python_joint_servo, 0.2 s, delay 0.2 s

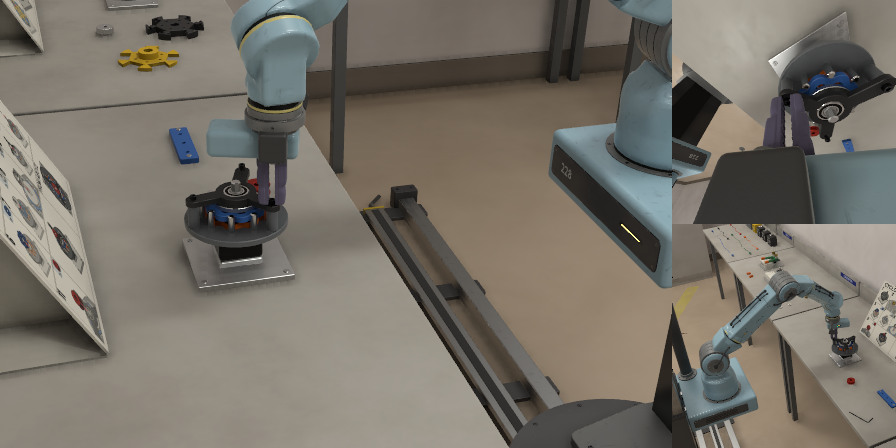R joints 7 48 23 87 -37 58 -64, 639 70 115, 0 1 -100, 95 -31 0, 7. Torso joints 532. Base. Camera 921 1212 743, -26 -83 -49, -96 29 2
arm.servo_j([0.129, 0.837, 0.405, 1.514, -0.653, 1.009, -1.120])
arm.gripper.move(0.007)
torso.move(0.532)
base.move(0.000, 0.000, 0.000)

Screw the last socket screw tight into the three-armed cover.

arm.servo_j([0.062, 0.819, 0.299, 1.512, -0.551, 0.991, -0.737])
arm.gripper.move(0.000)
